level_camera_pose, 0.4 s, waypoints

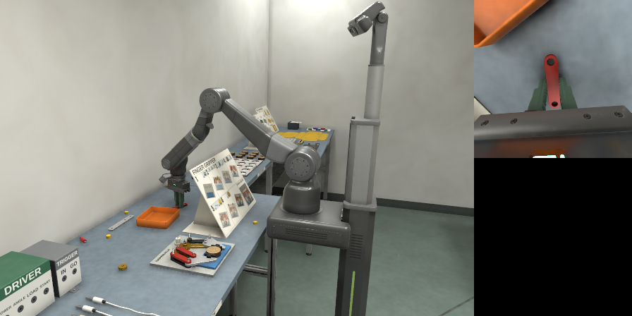R -273 630 1609, 0 100 -1, -76 0 65, 19. Base. Camera 644, 0 24 97, 100 0 0
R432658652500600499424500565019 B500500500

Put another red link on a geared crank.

R430647650500600500425500567000
